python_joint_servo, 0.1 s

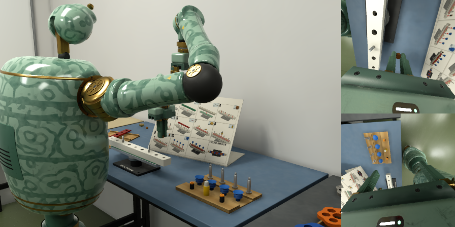R joints 138 77 -89 126 -123 157 -110, 288 -338 387, 0 0 -100, -99 -17 0, 110. L joints 82 9 -77 85 118 -124 26, 473 0 145, 0 1 -100, 100 0 0, 13. Torso joints 355. Base. Camera -510 -1134 586, 66 72 -23, 74 -67 -1
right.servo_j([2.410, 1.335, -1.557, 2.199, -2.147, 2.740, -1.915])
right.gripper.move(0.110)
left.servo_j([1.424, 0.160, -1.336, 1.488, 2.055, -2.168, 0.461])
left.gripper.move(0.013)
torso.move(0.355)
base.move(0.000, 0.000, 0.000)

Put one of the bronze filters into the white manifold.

left.servo_j([1.494, 0.109, -1.381, 1.554, 2.146, -2.167, 0.597])
left.gripper.move(0.000)
